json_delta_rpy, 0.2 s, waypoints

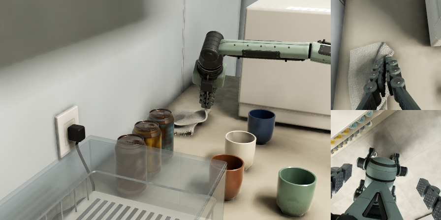R 407 15 223, 0 0 -100, 0 -100 0, 116. L 752 498 61, 51 -25 -82, -57 -82 -10, 2. Camera -254 1060 491, 85 -36 -37, -39 -92 1

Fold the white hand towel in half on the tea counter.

{"right": {"position": {"x": 0.3, "y": 0.1, "z": -0.3}}, "left": {"position": {"x": 26.1, "y": 13.6, "z": 11.0}, "rotation": {"roll": 0.0, "pitch": -4.1, "yaw": 6.5}, "grip": 0.00}}
